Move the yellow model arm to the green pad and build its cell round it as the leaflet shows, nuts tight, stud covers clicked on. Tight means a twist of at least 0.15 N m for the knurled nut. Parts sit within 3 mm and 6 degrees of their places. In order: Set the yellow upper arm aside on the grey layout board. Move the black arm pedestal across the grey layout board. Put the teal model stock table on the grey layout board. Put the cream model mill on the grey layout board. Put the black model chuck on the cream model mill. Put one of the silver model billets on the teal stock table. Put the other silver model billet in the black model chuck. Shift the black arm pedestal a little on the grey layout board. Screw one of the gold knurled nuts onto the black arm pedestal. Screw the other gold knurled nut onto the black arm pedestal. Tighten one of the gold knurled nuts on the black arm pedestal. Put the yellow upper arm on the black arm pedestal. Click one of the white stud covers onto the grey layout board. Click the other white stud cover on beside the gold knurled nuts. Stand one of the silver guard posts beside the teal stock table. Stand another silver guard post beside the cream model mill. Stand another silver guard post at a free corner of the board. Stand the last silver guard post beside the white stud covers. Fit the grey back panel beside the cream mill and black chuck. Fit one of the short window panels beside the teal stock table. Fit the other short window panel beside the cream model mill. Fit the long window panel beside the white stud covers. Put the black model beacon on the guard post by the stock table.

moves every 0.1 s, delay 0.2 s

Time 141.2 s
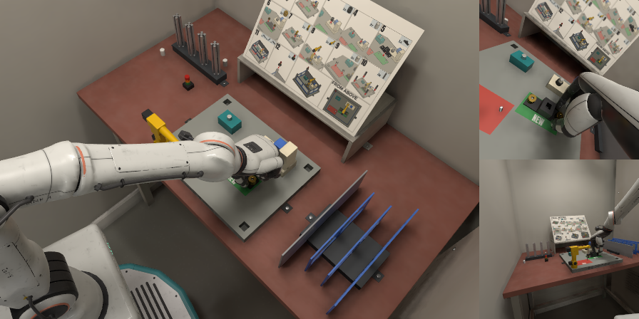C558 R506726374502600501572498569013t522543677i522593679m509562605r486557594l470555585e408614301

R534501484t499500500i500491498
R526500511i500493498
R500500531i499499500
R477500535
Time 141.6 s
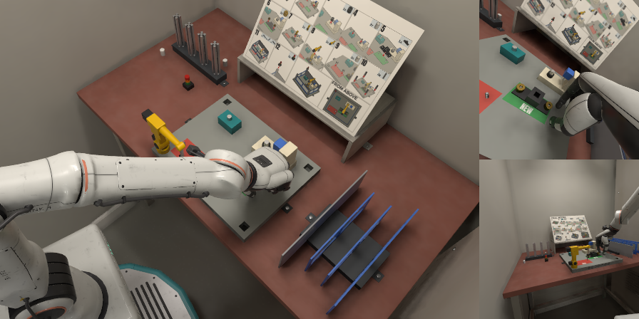C558 R517726371501600501572498570010t522544677i522589678m509562605r486557594l470555585e414615303

R477498523i500501500
Rt514506500
Rt513512499
Rt506510498
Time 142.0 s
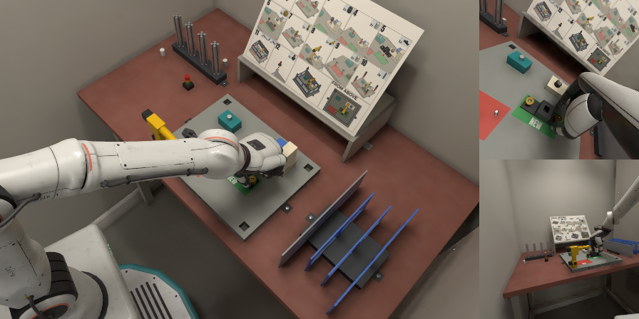C558 R511726380501600500572499570016t520538678i522589678m509562605r486557594l470555585e412614304

R498499499t505509498
R488500490t504509498
R482500479t503508498
R498499468
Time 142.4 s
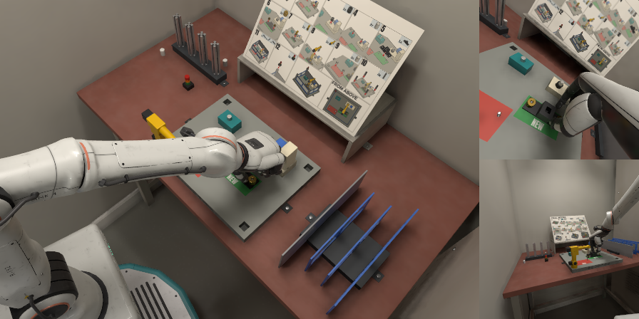C558 R509726378501600501572499570007t523547676i522589678m509562605r487557594l469555585e410614303

R523499466t499499501
R534501484t496495501i499491498
R526500512i500493499
R501499531i500498500
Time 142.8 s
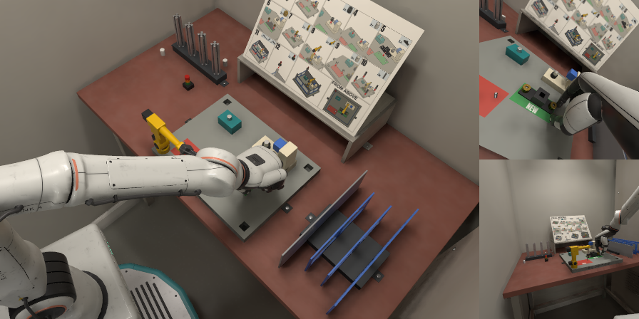C558 R516726369501600502572498570008t523546676i522590678m509562605r486557594l470555585e411614302

R475499532
R465498511t502499500i500501500
R469499490t513505501
R498499471t505504500
